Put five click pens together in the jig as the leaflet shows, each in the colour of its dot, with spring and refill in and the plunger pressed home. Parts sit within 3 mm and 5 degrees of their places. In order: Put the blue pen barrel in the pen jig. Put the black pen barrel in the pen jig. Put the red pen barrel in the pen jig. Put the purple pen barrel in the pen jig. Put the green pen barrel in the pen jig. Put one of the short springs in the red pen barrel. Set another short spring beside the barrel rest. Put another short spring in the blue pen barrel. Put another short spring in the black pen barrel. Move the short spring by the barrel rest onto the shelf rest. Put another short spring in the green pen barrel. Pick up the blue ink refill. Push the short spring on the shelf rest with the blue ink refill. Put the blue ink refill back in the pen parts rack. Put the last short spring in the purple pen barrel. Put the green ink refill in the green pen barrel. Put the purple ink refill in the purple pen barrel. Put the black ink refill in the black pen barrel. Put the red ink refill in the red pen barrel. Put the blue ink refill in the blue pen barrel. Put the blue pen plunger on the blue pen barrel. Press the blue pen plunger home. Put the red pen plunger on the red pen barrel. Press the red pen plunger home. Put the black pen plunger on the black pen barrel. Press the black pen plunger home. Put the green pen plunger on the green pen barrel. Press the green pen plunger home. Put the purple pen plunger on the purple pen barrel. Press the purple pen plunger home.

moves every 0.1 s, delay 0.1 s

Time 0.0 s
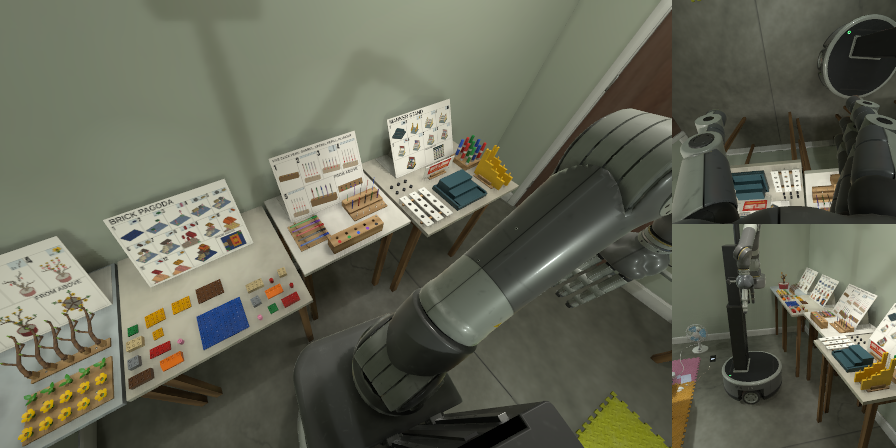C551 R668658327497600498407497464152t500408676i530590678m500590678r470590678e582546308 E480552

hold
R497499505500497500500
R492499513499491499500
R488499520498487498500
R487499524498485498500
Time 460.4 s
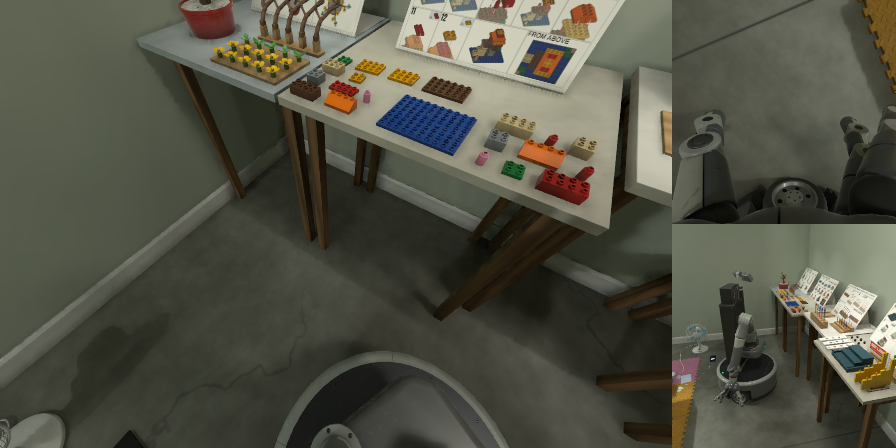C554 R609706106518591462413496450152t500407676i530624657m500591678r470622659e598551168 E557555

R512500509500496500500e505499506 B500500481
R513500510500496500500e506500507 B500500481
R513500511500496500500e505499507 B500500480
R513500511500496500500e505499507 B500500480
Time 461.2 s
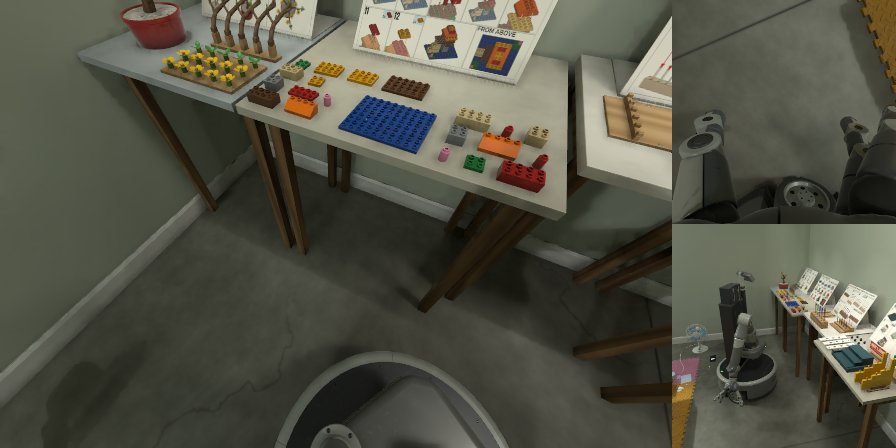C554 R621706115522591465420496441152t500407676i530624657m500591678r470622659e603550175 E557555

R513500514500496500500 B500500478
R513500514500496500500 B500500478
R513500513500495500500 B500500478
R513500514500495500500 B500500477
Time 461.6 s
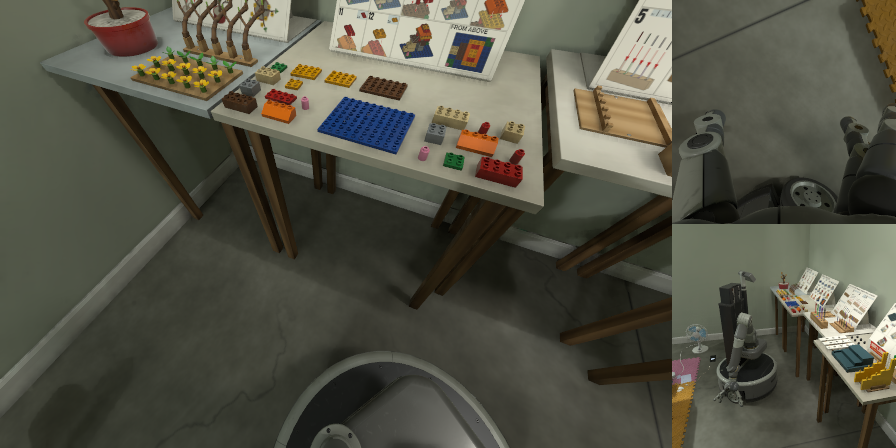C554 R627706121524591466424496436152t500407676i530624657m500591678r470622659e605550179 E557555

R513500514500496500500 B500500477
R513500515500496500500 B500500477
R513500516500495500500 B500500477
R512500516500495500500 B500500476
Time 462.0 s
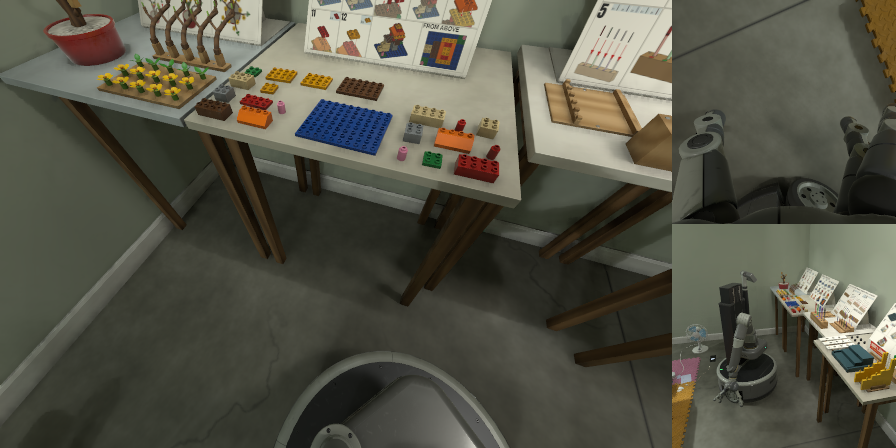C554 R632706126526591468428496431152t500407676i530624657m500591678r470622659e607550182 E557555

R512500516500496500500 B500500476
R512500517500495500500e506500512 B500500476
R512500517500495500500e506500512 B500500476
R512500517500495499500e505500511 B500500475
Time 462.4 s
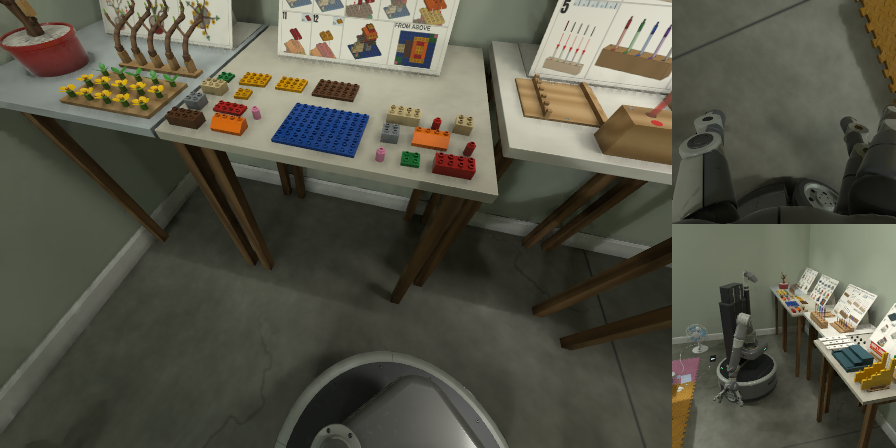C554 R638706135528591470434496425152t500407676i530624657m500591678r470622659e610550188 E557555

R512500518501495499500e504499510 B500500475
R511500518501495500500e503499511 B500500475
R511500519500495500500e503499511 B500500475
R511500519500495500500e503499511 B500500475
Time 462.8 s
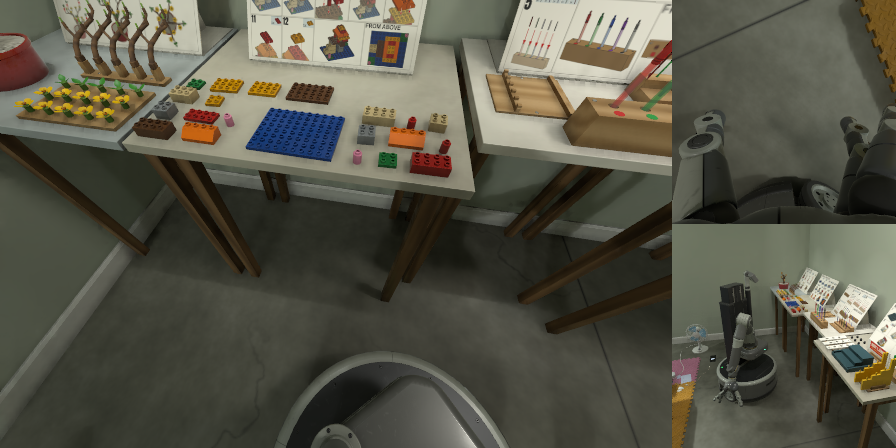C554 R643706142531591472439496421152t500407676i530624657m500591678r470622659e612549193 E557555

R511499519500495500500e503499512 B500500475
R510500520500495500500 B500500475
R510500520500495500500 B500500475
R510500520500495500500 B500500475
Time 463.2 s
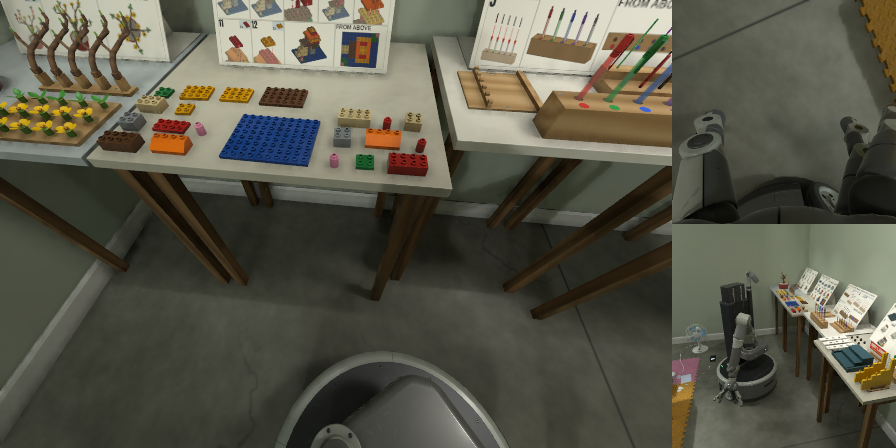C554 R648706151533591474446496416152t500407676i530624657m500591678r470622659e613549199 E557555

R509500520500495500500 B500500475
R508500520500495500500 B500500474
R508500520500495500500 B500500474
R508500521500495500500 B500500475
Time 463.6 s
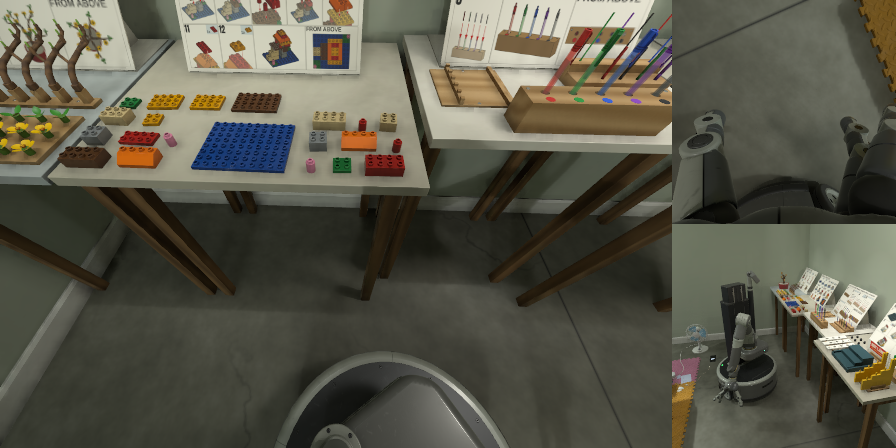C554 R652706160534591477452496412152t500407676i530624657m500591678r470622659e614549204 E557555

R508500521500495500500 B500500475
R508499521501495500500 B500500475
R507500521501495500500 B500500475
R506500522500494500500 B500500475
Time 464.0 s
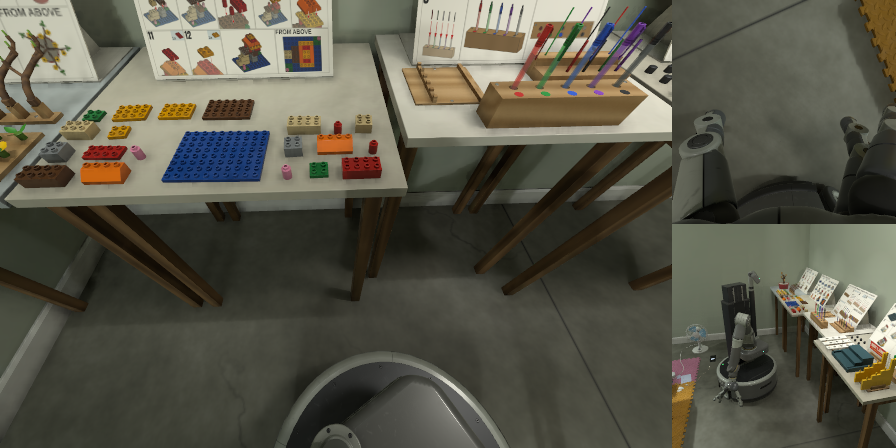C554 R656706170536591480459496409152t500407676i530624657m500591678r470622659e615548209 E557555

R506500522500494500500 B500500475
R505500521500495500500 B500500475
R505500521500495500500e501501516 B500500475
R504500521500495500500 B500500475
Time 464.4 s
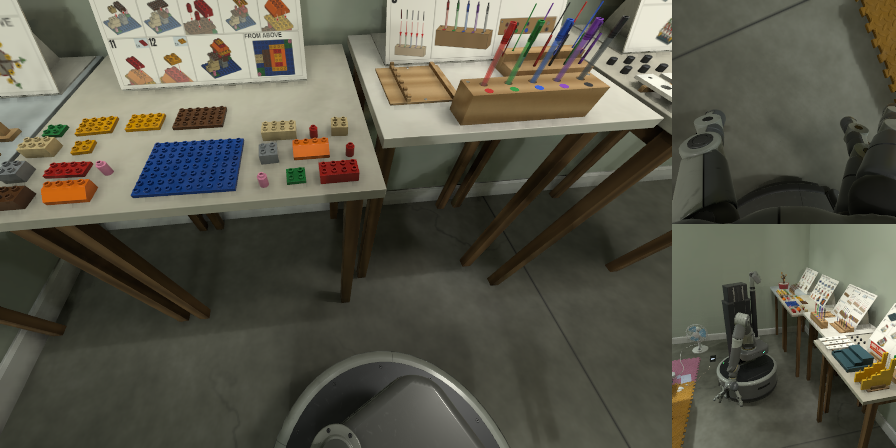C554 R658706179537591483467496406152t500407676i530624657m500591678r470622659e615548214 E557555

R504500521500495500500 B500500475
R504500521500495500500 B500500476
R503500522501495500500 B500500476
R503500522501495500500 B500500476
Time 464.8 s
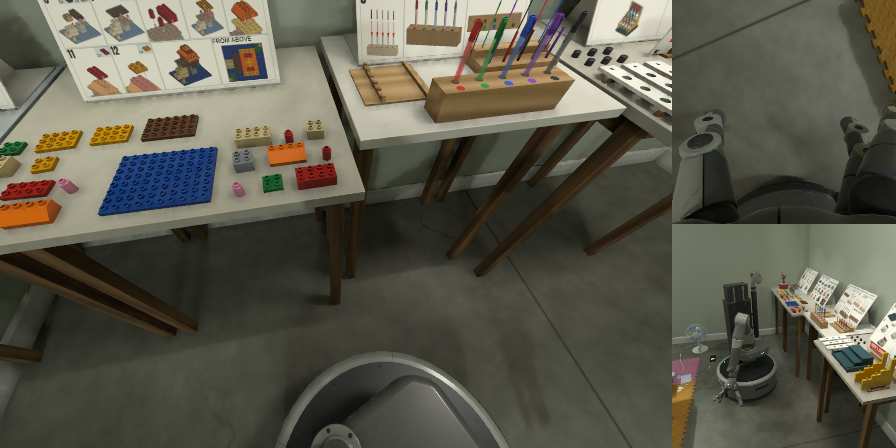C554 R660706189539591486474496404152t500407676i530624657m500591678r470622659e615548221 E557555

R503500521500495500500 B500500476
R502500521500496500500 B500500477
R501500521500496500500 B500500477
R501500520500495500500 B500500477
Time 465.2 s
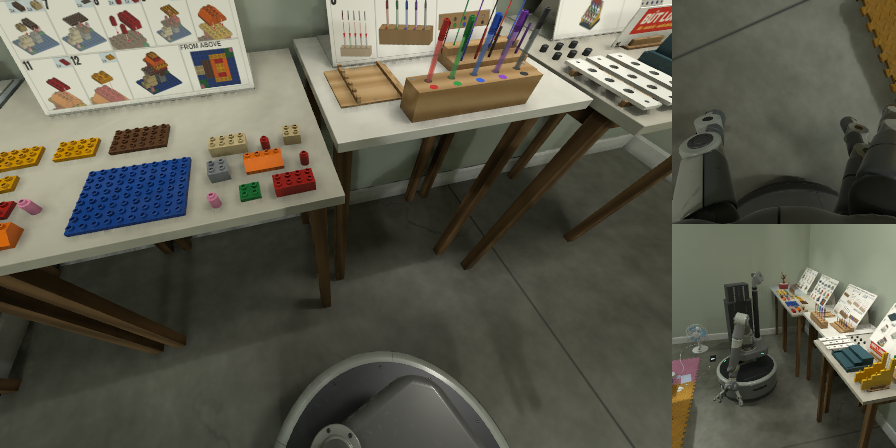C554 R661706198540591489481496402152t500407676i530624657m500591678r470622659e614548225 E557555

R501500520500495500500 B500500477
R501500520500495500500 B500500477
R500500520500495500500 B500500478
R500500520500496500500 B500500478
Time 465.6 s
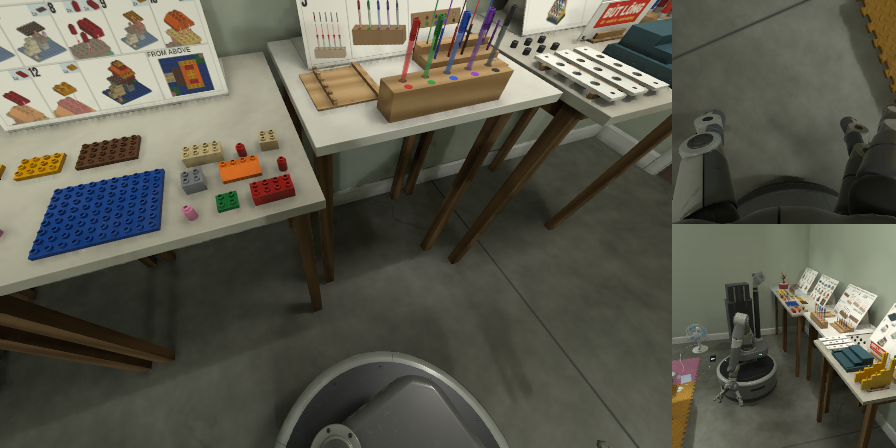C554 R662706207540591491488496401152t500407676i530624657m500591678r470622659e613548230 E557555

R499500520500496500500e497500514 B500500478
R499500519501495500500e497500513 B500500479
R499500519501495500500e497500510 B500500480
R498500519500496500500e497500509 B500500480
